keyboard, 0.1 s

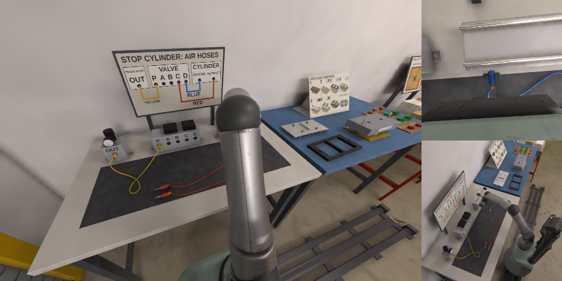R 99 490 678, -11 94 32, 95 0 32, 14. Base. Head -18 39. Camera 1398, 0 63 78, 100 0 0

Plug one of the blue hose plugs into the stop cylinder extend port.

> a1 w1 x14
